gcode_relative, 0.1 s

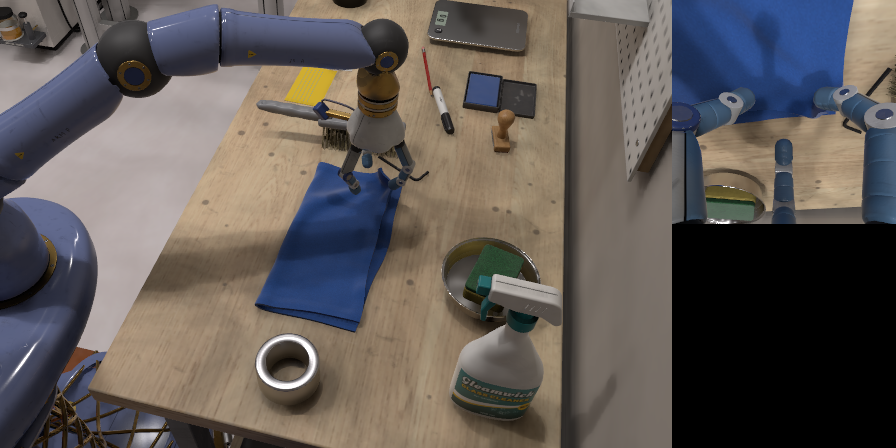R 336 -546 974, 0 0 -100, 81 -59 0, 57, tips 0 -36 147, 32 18 147, -31 18 146. Camera -402 -661 1723, 63 15 -76, 24 -97 1

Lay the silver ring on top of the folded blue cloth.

G91 G1 X-8.8 Y3.7 Z17.1 A0.0 B0.0 C0.0 S56.3
